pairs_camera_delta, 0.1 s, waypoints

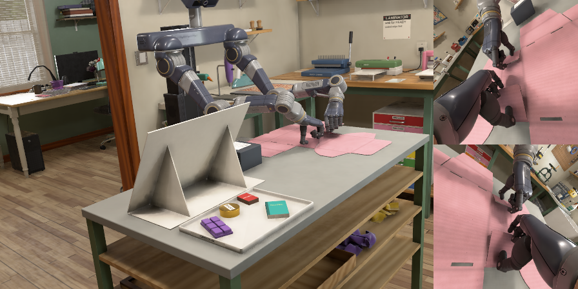R 393 -9 1862, 20 93 32, 87 -32 37, 29, tips 15 16 107, 16 77 107, 6 44 74, -10 40 66, -21 39 60. L 484 -45 1949, 3 99 14, 40 -15 91, 30, tips 16 -16 107, 16 -77 107, 6 -44 74, -9 -40 66, -21 -39 59. Base. Camera 1385, -9 -96 -27

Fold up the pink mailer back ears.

R: position x=-14 y=-43 z=-12 rotation rx=+0.3 ry=+0.3 rz=-0.7 grip=-1 thumb thumb_x=+0 thumb_y=+0 thumb_z=+0 index index_x=+0 index_y=-2 index_z=+0 middle middle_x=+0 middle_y=+0 middle_z=-1 ring ring_x=+0 ring_y=+0 ring_z=+0 little little_x=+0 little_y=+0 little_z=+0 | L: position x=-6 y=-43 z=-2 rotation rx=+0.2 ry=-0.1 rz=+0.0 grip=-1 thumb thumb_x=+0 thumb_y=+0 thumb_z=+0 index index_x=+0 index_y=+2 index_z=+0 middle middle_x=+0 middle_y=+0 middle_z=-1 ring ring_x=+0 ring_y=+0 ring_z=+0 little little_x=+0 little_y=+1 little_z=+0 | base forward=+1 left=+1 turn_left=+0.0
